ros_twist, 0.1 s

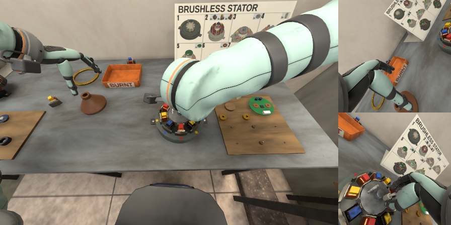R 429 -37 935, 0 0 -100, 95 -31 0, 28, tips 12 19 105, 20 60 105, 5 60 105. L 464 267 1003, 0 0 -100, -97 26 0, 81, tips 13 10 103, 18 -89 104, 3 -90 105. Base. Head 3 41. Camera 216 6 1230, 54 4 -84, 6 -100 -2

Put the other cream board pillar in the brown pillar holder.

right_twist: {linear: {x: -0.004, y: 0.000, z: -0.029}, angular: {x: 0.00, y: 0.00, z: 0.00}}
right_gripper: {position: 0.028}
right_thumb: {thumb_x: 0.000, thumb_y: 0.000, thumb_z: 0.000}
right_index: {index_x: 0.000, index_y: 0.000, index_z: 0.000}
right_middle: {middle_x: 0.000, middle_y: 0.000, middle_z: 0.000}
left_twist: {linear: {x: 0.000, y: 0.000, z: 0.000}, angular: {x: 0.00, y: 0.00, z: 0.00}}
left_gripper: {position: 0.081}
left_thumb: {thumb_x: 0.000, thumb_y: 0.000, thumb_z: 0.000}
left_index: {index_x: 0.000, index_y: 0.000, index_z: 0.000}
left_middle: {middle_x: 0.000, middle_y: 0.000, middle_z: 0.000}
cmd_vel: {linear: {x: 0.000, y: 0.000}, angular: {z: 0.00}}
head: {pan: 0.00, tilt: 0.00}
